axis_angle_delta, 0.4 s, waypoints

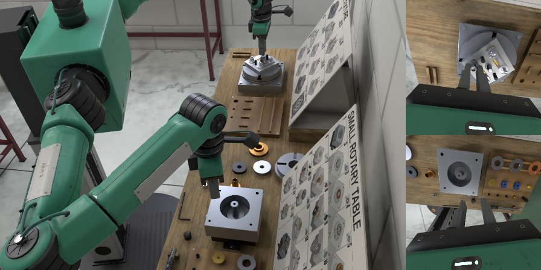R 377 -421 204, 0 0 -100, 3 -100 0, 30. L 587 279 111, 0 0 -100, -30 -95 0, 12. Base. Camera 410 -1024 906, -5 74 -67, 99 -4 -12

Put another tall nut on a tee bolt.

right position: 0.0 0.0 0.0; gripper: 3.0
left position: 0.0 0.1 -0.1; rotation: 0.00 -0.01 -1.00 53.9; gripper: 0.0
base: 0.0 0.0 0.0
